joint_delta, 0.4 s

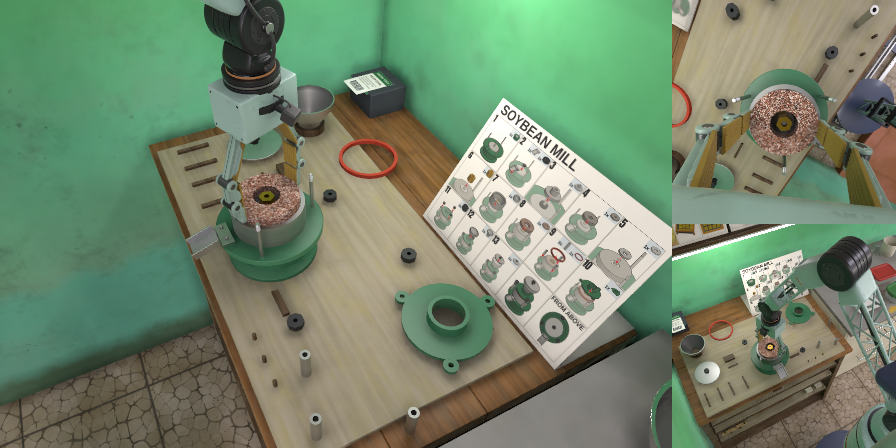R joints -21 36 115 0 29 89, 669 251 165, 0 0 -100, -93 -37 0, 124. Torso joints 230. Base. Camera 463 -462 835, 31 62 -72, 90 -44 0

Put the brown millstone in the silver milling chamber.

R500507503500490500488 B500500500
